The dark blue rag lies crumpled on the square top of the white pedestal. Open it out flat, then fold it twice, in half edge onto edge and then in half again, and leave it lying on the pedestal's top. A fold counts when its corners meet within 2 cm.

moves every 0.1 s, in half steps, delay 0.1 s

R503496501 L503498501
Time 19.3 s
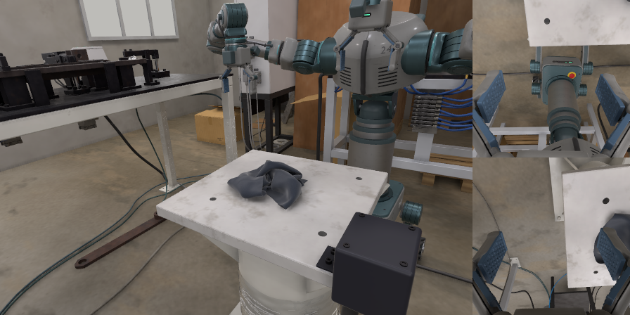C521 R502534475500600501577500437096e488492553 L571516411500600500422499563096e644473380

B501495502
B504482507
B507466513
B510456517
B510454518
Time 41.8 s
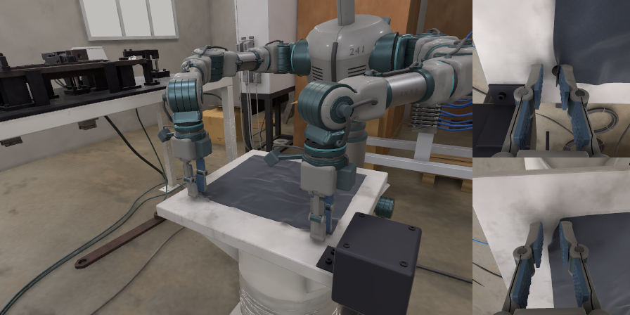C521 R472577400500600501558499581018e481510480 L535576354501600501559499581018e607516389

R491504491 L496502495
R496506495 L499506498
R499500498 L500500500
R501494502 L501494502
R503474507 L504476505
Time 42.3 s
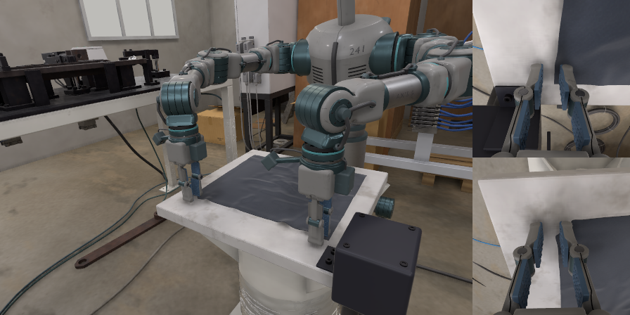C521 R470578397500600501558500581018e484512476 L533576352501600501559499581018e604517390

R508454512e494476507 L509454511e505476496
R513450518e492472510 L514448516
R514462520e492482512 L514462520
R508482514 L508482514
R505492506
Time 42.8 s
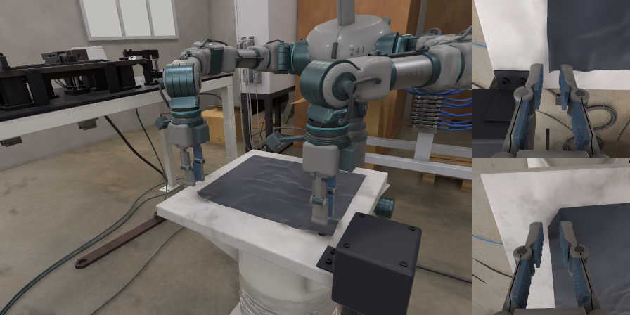C521 R472569400499600500558500581018e480505480 L535568355500600500559500581018e609511388

L503496503
hold
hold
hold
hold
R503506505
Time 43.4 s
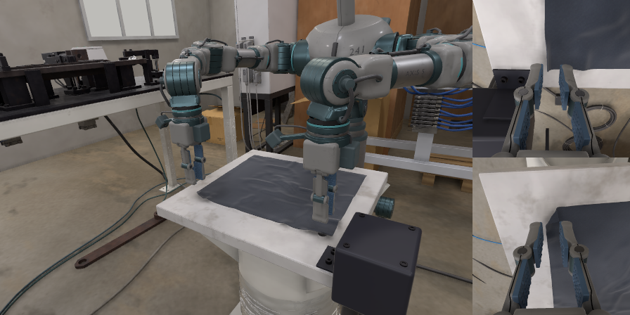C521 R473569401499600500558500581018e480505481 L536567355500600500559499581018e610511387

R504518509
R503528512
R502532508
R498526501
R494516492
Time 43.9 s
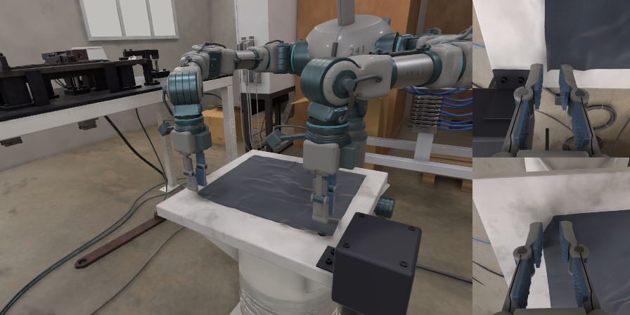C521 R473575402499600501558500581018e479508482 L536567355501600500559499581018e610511387

R492506486
R491500484
R491500484
R492502488
R495504494
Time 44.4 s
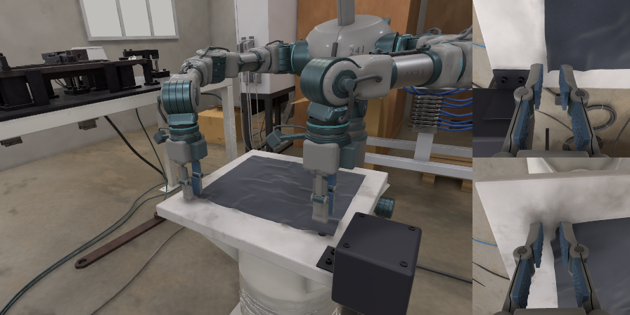C521 R470577398500600501558500581018e483511477 L536567355501600500559499581018e610511387

R497504499
R501498502
R502490504
R507472506 L501498502
R512454512
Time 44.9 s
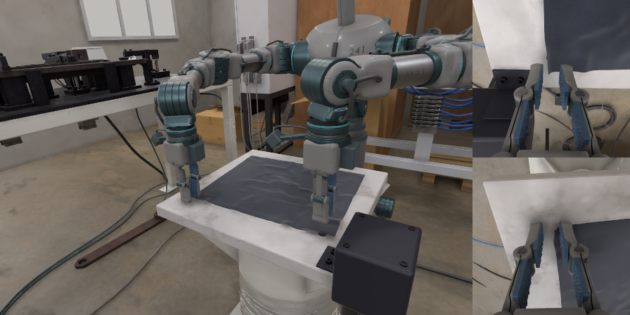C521 R469578397500600501558500581018e485512475 L536567355501600501559499581018e610511387

R516456517e493476510
R516470517e495482509
R511484510
hold
hold
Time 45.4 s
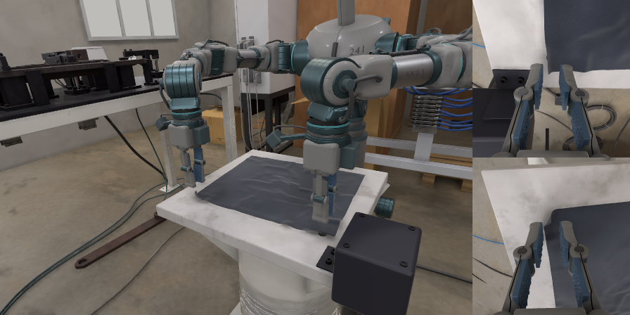C521 R472569399499600500558500581018e481506479 L536567355501600500559499581018e610511387

hold
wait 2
R503498503
R504498505
hold
hold
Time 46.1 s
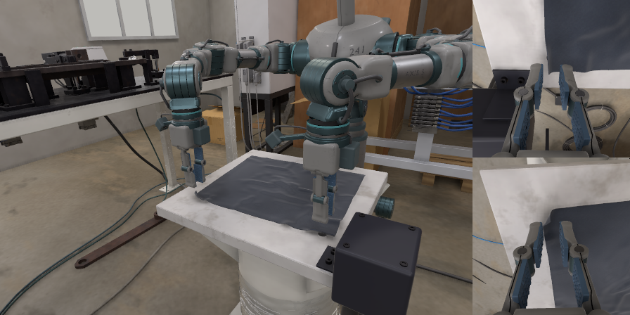C521 R473570399499600500558500581018e481506479 L536567355501600500559499581018e610511387

hold
R503506501499496498500
R504516498499492498500
R502522495
R499522494498496501500
R494516492498496501500
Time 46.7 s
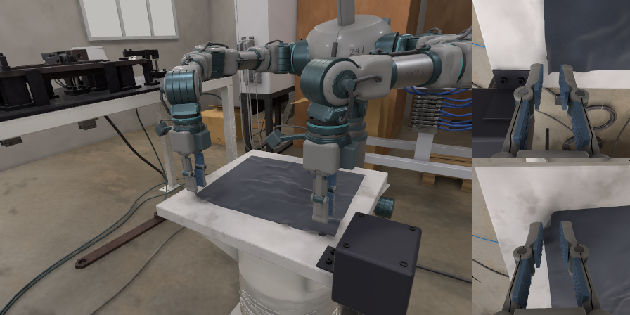C521 R473573398501600500555499583018e482508478 L536567355501600500559499581018e610511387

R491508489
R488502488500500500500
R489502490
R492502493
R496500495
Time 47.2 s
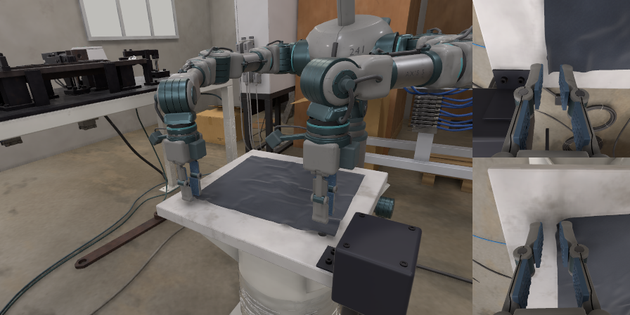C521 R470576395501600500554499584018e486512474 L536567355501600500559499581018e610511387

R497498499
hold
hold
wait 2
R503496505
R503498505
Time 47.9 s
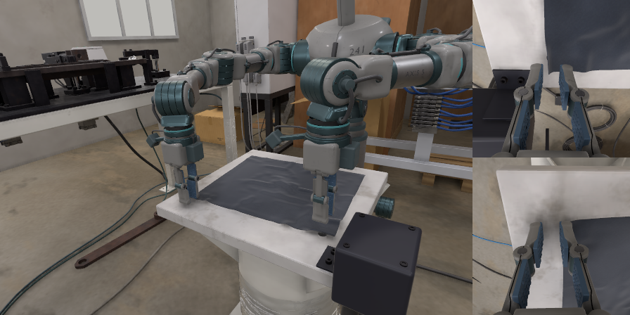C521 R469577394500600500554500584018e488512472 L536567355501600500559499581018e610511387

R503500505
R503502505
R502502504
R502502504
R504504505
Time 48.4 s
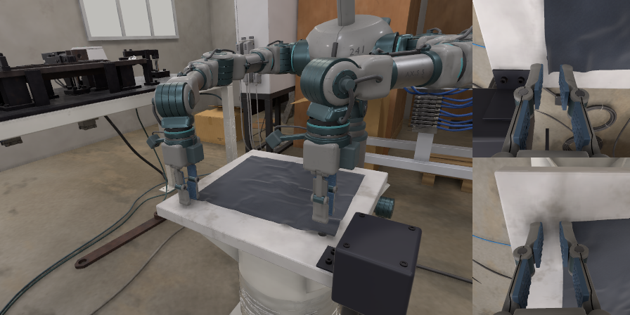C521 R469578394500600500554500584018e488513472 L536567355501600500559499581018e610511387

hold
hold
hold
R502494504
R503480505
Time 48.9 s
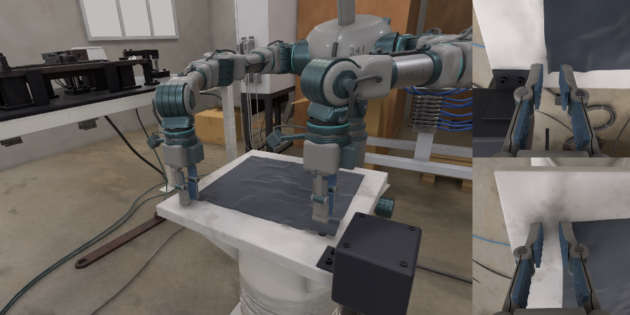C521 R469578394500600500554500584018e488513472 L536567355500600500559499581018e609511388

R509466511500500500500
R515456519502500499500
R519464522504500498500
R517476518
R510488513
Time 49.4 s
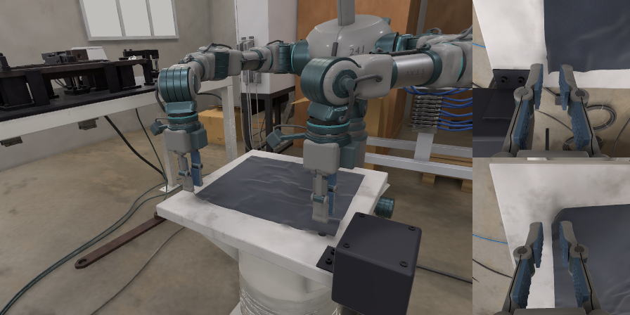C521 R472570397501600502554498584018e485509475 L536567355500600500559499581018e610511387

hold
hold
hold
R502500504502500499512 L501500502500500500512
R502510504 L503510503500498500500
R503522501 L503524503502494499500
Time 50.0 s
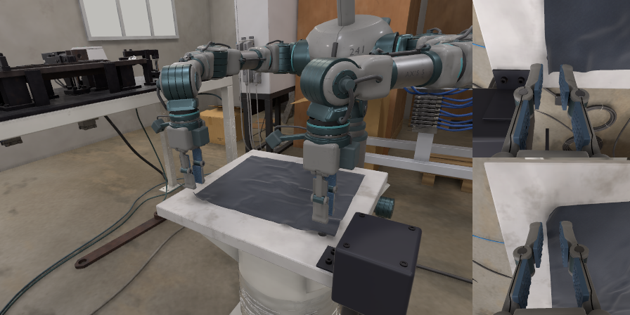C521 R472570397501600502554497584021e484508476 L536568355501600500559499581021e609511388

R501530502 L503536503502492499500
R501530502499502498500 L503538503502492499500
R502520504 L503524503
R502508504500500500500 L503510503
R502502504 L503502503
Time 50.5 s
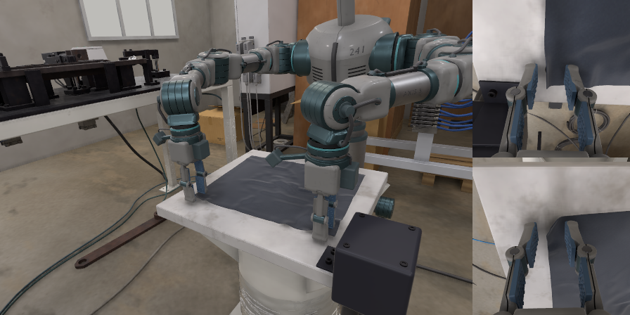C521 R473577397503600503555496584030e485512475 L536576355501600502554497584030e609516388

R502502504 L501502502
L501502502
hold
R502500504
hold
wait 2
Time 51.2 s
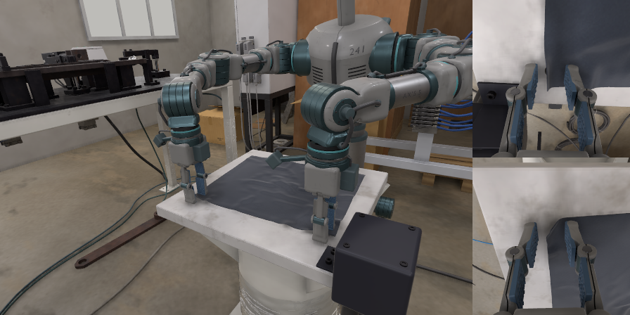C521 R472578397502600503554497584030e485513475 L536577355501600502554498584030e609516388

R502502504
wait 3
R503502507500500500470 L504502505500500500470
R507502510 L507502510
R508502514 L508502514
R508504514 L508502512
R505502511 L506502508
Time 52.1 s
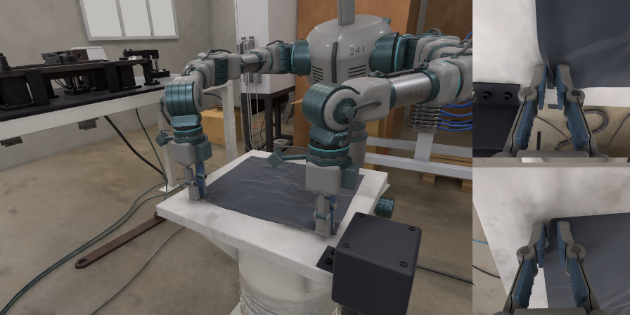C521 R474578399502600503554497584004e483513476 L537577357501600502554498584002e610516387

R505502511 L506502508
L505502506
hold
hold
R503496507 L505496506
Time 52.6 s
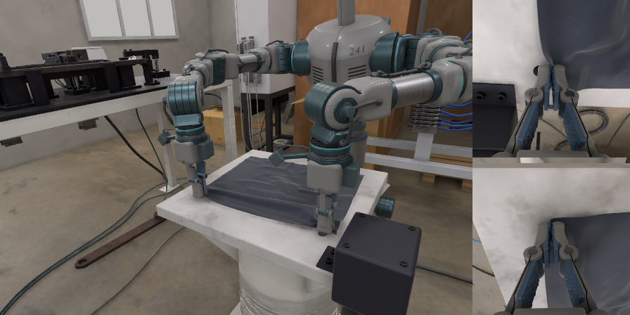C521 R474578400502600503554497584002e482513478 L538577358501600502554498584002e612516387

R506486513 L507486510
R511472519 L512470517
R516456526 L516454526
R526444537 L524444537
R530438546e476466535 L530440546
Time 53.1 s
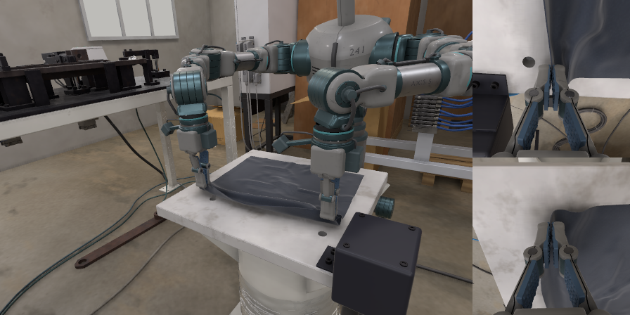C521 R477572404502600502555497584002e478509482 L540570362501600502554498584002e616514385

R536438558e475464542 L535438557e536470492
R542440569e473468547 L542440567e541470494
R549448579 L548448577e546478494
R554464583 L553464581e544490495
R554484585 L556484584e547500496
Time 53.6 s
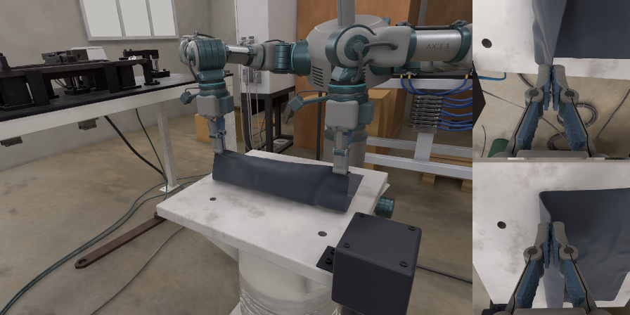C521 R488557421501600501555498584002e470499497 L551556379500600501554499584002e630506383

R553500588 L554500585e539504498
R552516584 L553518581e532512498
R546528571 L546526571e526516499
R535528552 L533526553
R522518534 L520518535
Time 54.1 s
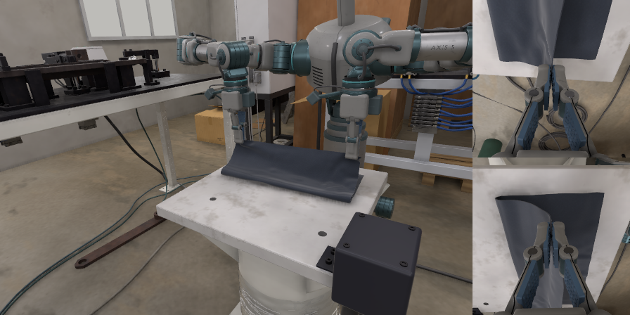C521 R501560442502600502555497584002e464499511 L564559400501600502554498584002e642507382

R510508517 L510508517
L505502506500500500500
hold
L501498502
hold
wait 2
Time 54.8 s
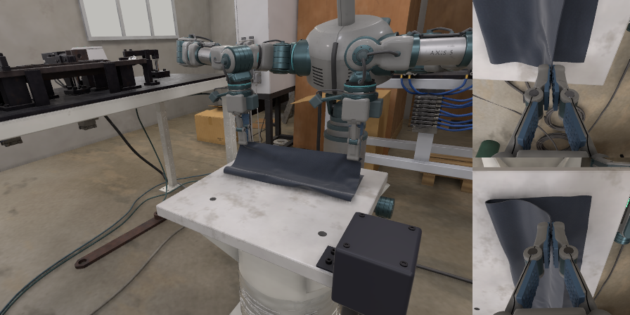C521 R503562445503600503555496584002e463500513 L566561403501600502554498584002e643508382

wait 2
R505502506 L505500506
R511506515 L508506512
R517512523 L512512517
R519516527 L516516521
R518524525 L516524521
R514528520 L513530518
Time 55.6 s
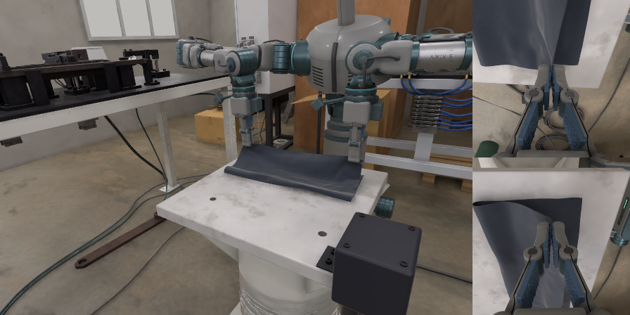C521 R506565449502600502554497584002e463502515 L568564406501600502554498584002e644510382

R509532516 L508534514
R508534512 L508534512
R507528510 L508528512
R506520508 L506518508
R504508505 L503508505
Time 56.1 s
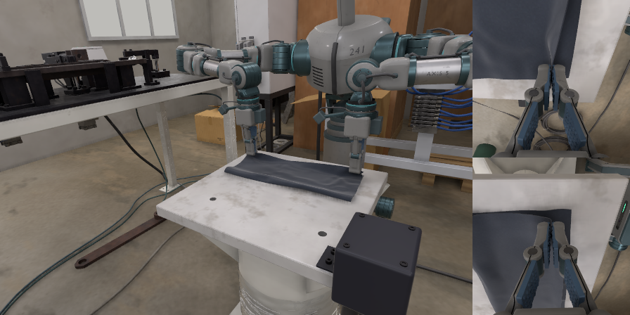C521 R509574453503600503554496584002e462507515 L571573409501600502554498584002e645515382

hold
hold
R501498502
R501498502500500500516 L501496502500500500516
hold
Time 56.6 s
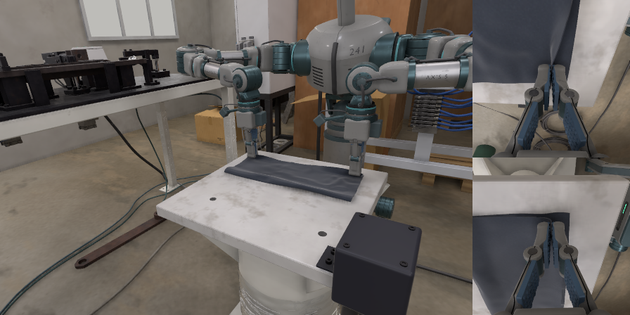C521 R509576453503600503554496584002e462507515 L571575410501600502554498584002e645515382

hold
hold
hold
hold
R505496506 L505496506e500494500
R508494514 L510494513
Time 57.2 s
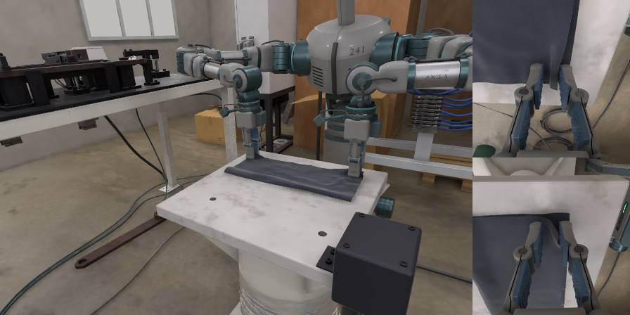C521 R509576453503600503554496584018e462507516 L571574410501600502554498584018e645515382

R515494524 L517494523
R520496530e499494507 L521498532
R517500527 L518502529
R512504521 L514506520
R508510512 L508510512
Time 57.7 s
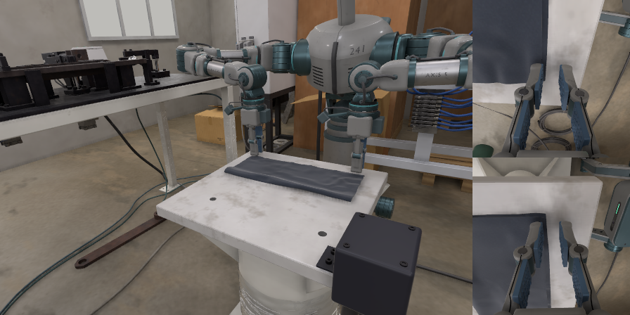C521 R513576459502600502554497584018e461506518 L575575416501600502554498584018e647515383

R503512503 L503512505
L501506502
R501498502 L500496500
R500480500 L499476498
R498458496 L497456495
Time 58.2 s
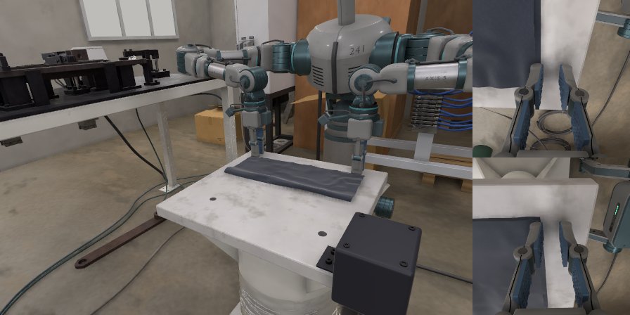C521 R514577460503600503554496584018e461507518 L576576417502600502554498584018e647516383

R493448490 L493448490
R492454486 L491454484
R493472490 L492474488
L498490496
hold
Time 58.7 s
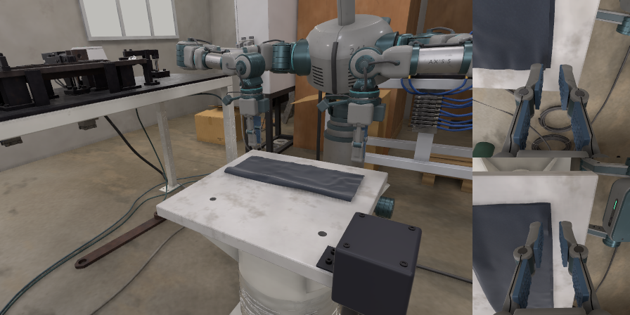C521 R512567457503600503555496584018e462503518 L574566414501600502554497584018e647511382

hold
R507496490498494501520 L500498500500494500520
R511494477498488501500 L500498500500488500500
R518490457500480500500 L500498500499480503500
R524486443499472498500e521494435 L502496499499472503500
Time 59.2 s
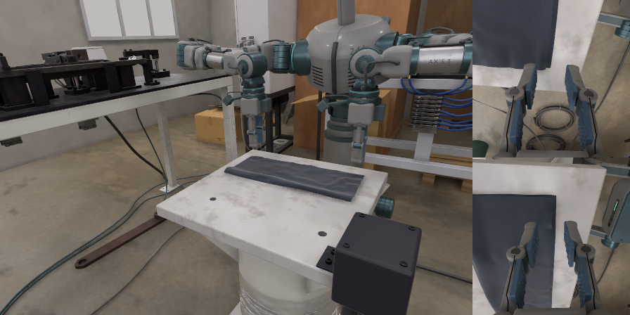C521 R513567454502600502549497587037e462503515 L574566414501600502549498587038e647511382

R531484433497466499500e526490431 L501496497499466503500e504496500
R531484429496464500500 L501496497499464503500
R531482429497464497500 L501494497499464503500
R531484429497464497500 L502496499499464503500
R528484428495464498500 L499496498500464504500
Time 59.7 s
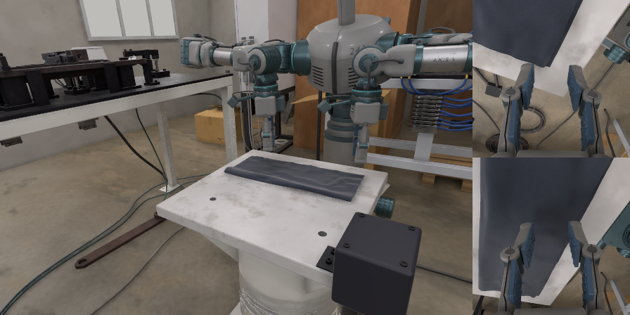C521 R521563435504600502519497598038e469501498 L574566413498600501519499598038e648510383

R529484429496464500500 L499494498500466504500
R532484430497464499500e544496438 L500494500499466503500
R533488432497464497500 L500496500499464503500
R534494440497464497500 L499498498499464503500
R538500449497464499500 L499500498499464503500e502498499
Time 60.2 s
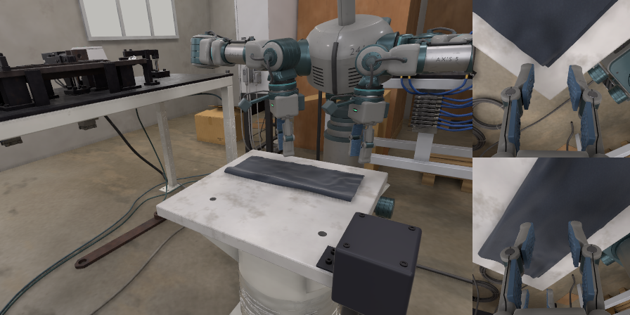C521 R529561415505600502485499599038e480501481 L574565412495600499485500599038e650511383

R543506458498464501500 L499500498501464502500
R544510462500464500500 L500500500501464502500
R545510464500464500500 L500500500501464502500
R543512465500466500500e553512458 L500500500499466503500
R543512465500466500500e557510461 L500500500499466503500
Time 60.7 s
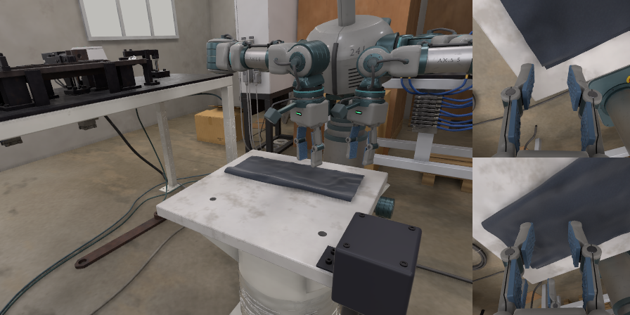C521 R541563403504600505453498588038e493504468 L573566411494600498453499588038e651511383

R545512464500464500500 L500500500501464502500
R545512464500464500500 L500500500501464502500
R543512465499464498500 L499500498501464502500
R542510467499466498500 L499500498499466503500
R539510469500468500500 L498500501499470503500
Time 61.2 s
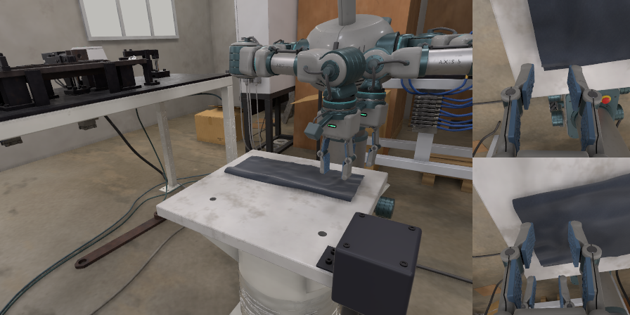C521 R553567393503600508426497567038e509507458 L573567410493600496426497567038e651512383

R529506478500476500500 L499500503501478502500
R518504487500484500500 L501498502500484500500
R506500495 L501498502500492500500
L499496503
hold
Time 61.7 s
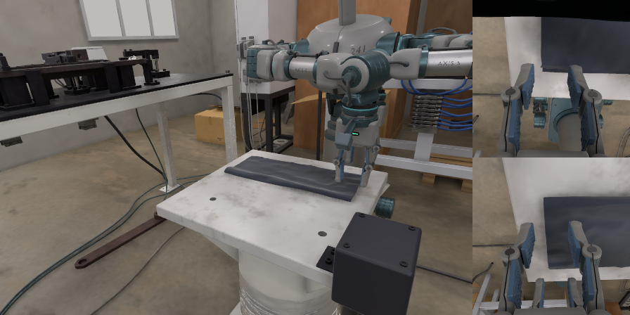C521 R559569388502600509416496554038e520510454 L574568410492600495417496555038e651512383

hold
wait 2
L499498503
R498496505
hold
hold
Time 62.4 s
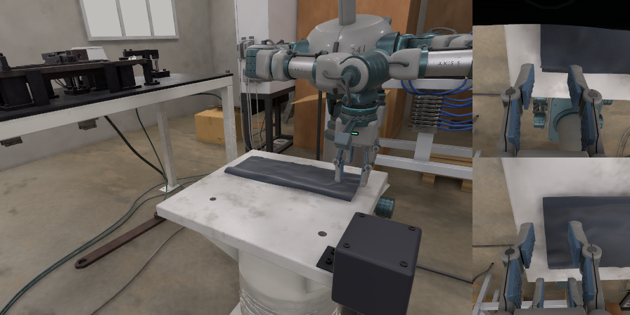C521 R559569388502600509416497555038e520510454 L573568410492600495417496555038e651512383

hold
R499504503 L499504503
R498518501 L497516503
R495530498 L496528502
R495534498 L498532501
R496528500 L498528501498500501500
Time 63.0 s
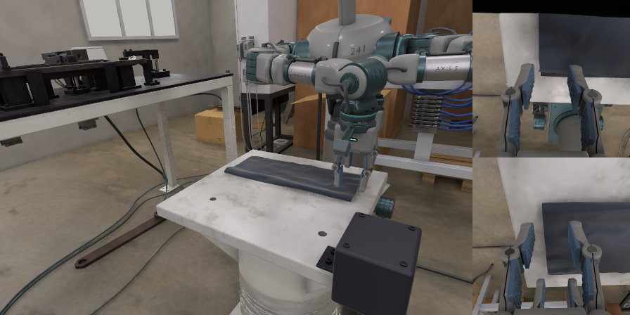C521 R558573387502600509416497555038e520512454 L573572410493600495417497555038e650514383

R499516503 L499514503
R499506503 L499506503
R500504504 L499502503
R500504504 L500502500
hold
